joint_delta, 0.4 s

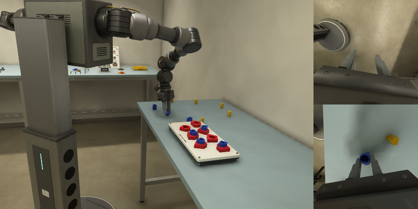R joints 81 38 -123 100 -62 -15 76, 443 -340 889, -4 -15 -99, 97 -23 0, 28. L joints 89 78 -109 121 -73 -10 75, 345 480 1005, 0 0 -100, 84 54 0, 56. Torso joints 889. Base. Camera -783 -839 1357, 86 40 -31, 43 -90 4

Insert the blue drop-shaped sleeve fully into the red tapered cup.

R448662554533707565312494 L501500500501499500501500 B500500500
